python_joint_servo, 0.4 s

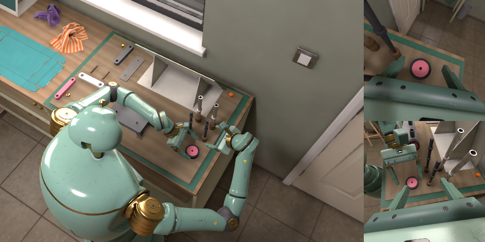R joints 65 40 -35 96 -116 109 80, 526 -151 990, -3 71 -70, 95 24 21, 81. L joints 71 21 -79 112 66 -68 -138, 461 -89 879, 29 -64 -71, -91 -41 0, 95. Torso joints 259. Base. Camera -4 -502 2248, 34 35 -88, 72 -69 0
right.servo_j([1.131, 0.691, -0.614, 1.668, -2.030, 1.906, 1.400])
right.gripper.move(0.081)
left.servo_j([1.244, 0.369, -1.380, 1.954, 1.143, -1.180, -2.400])
left.gripper.move(0.095)
torso.move(0.259)
base.move(0.000, 0.000, 0.000)

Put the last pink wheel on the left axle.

right.servo_j([1.131, 0.691, -0.615, 1.665, -2.030, 1.906, 1.398])
left.servo_j([1.222, 0.367, -1.388, 1.920, 1.119, -1.144, -2.436])
